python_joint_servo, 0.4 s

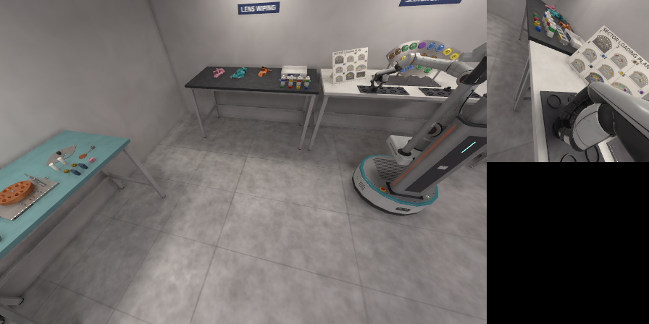R joints -30 2 92 -1 60 -42, 532 351 893, 0 0 -100, 64 77 0, 14, tips 22 49 176, 34 84 178, 9 84 177, -14 57 90, -30 55 81. Torso joints 203. Base. Camera -1325 1146 1618, 65 21 -73, 25 -97 -6
arm.servo_j([-0.526, 0.039, 1.606, -0.013, 1.047, -0.734])
arm.gripper.move(0.014)
arm.move_thumb(0.022, 0.049, 0.176)
arm.move_index(0.034, 0.084, 0.178)
arm.move_middle(0.009, 0.084, 0.177)
arm.move_ring(-0.014, 0.057, 0.090)
arm.move_little(-0.030, 0.055, 0.081)
torso.move(0.203)
base.move(0.000, 0.000, 0.000)

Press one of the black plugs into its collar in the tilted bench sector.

arm.servo_j([-0.506, 0.010, 1.573, -0.009, 1.067, -0.756])
arm.gripper.move(0.000)
arm.move_thumb(0.023, 0.072, 0.168)
arm.move_index(0.031, 0.072, 0.174)
arm.move_middle(0.008, 0.074, 0.173)
arm.move_ring(-0.014, 0.058, 0.083)
arm.move_little(-0.029, 0.057, 0.075)
